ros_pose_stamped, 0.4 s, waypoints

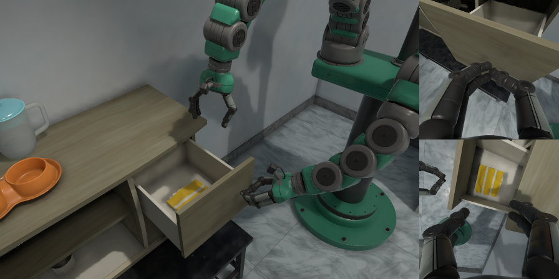R 779 -260 910, 17 -6 -98, 32 -94 12, 70, tips 0 -44 146, 12 43 147, -12 43 146. L 804 -93 734, 37 -75 -56, -90 -43 -1, 0, tips 0 8 143, 12 -4 146, -12 -3 146. Camera 1279 233 1407, -55 -55 -64, -70 72 -2
right_pose: {position: {x: 0.7793, y: -0.2597, z: 0.9101}, orientation: {x: 0.982, y: 0.167, z: 0.077, w: 0.046}}
right_gripper: {position: 0.0701}
right_thumb: {thumb_x: 0.0000, thumb_y: -0.0442, thumb_z: 0.1456}
right_index: {index_x: 0.0115, index_y: 0.0430, index_z: 0.1466}
right_middle: {middle_x: -0.0115, middle_y: 0.0429, middle_z: 0.1464}
left_pose: {position: {x: 0.8041, y: -0.0932, z: 0.7335}, orientation: {x: 0.745, y: -0.472, z: 0.401, w: 0.246}}
left_gripper: {position: 0.0000}
left_thumb: {thumb_x: 0.0000, thumb_y: 0.0083, thumb_z: 0.1431}
left_index: {index_x: 0.0115, index_y: -0.0035, index_z: 0.1459}
left_middle: {middle_x: -0.0115, middle_y: -0.0028, middle_z: 0.1461}

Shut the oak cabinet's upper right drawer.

right_pose: {position: {x: 0.7600, y: -0.2784, z: 0.9280}, orientation: {x: 0.982, y: 0.167, z: 0.077, w: 0.046}}
right_gripper: {position: 0.0695}
right_thumb: {thumb_x: 0.0000, thumb_y: -0.0435, thumb_z: 0.1453}
right_index: {index_x: 0.0115, index_y: 0.0429, index_z: 0.1462}
right_middle: {middle_x: -0.0115, middle_y: 0.0428, middle_z: 0.1464}
left_pose: {position: {x: 0.8031, y: -0.1105, z: 0.7335}, orientation: {x: 0.746, y: -0.472, z: 0.401, w: 0.246}}
left_thumb: {thumb_x: 0.0000, thumb_y: -0.0064, thumb_z: 0.1351}
left_index: {index_x: 0.0115, index_y: 0.0088, index_z: 0.1393}
left_middle: {middle_x: -0.0115, middle_y: 0.0088, middle_z: 0.1394}
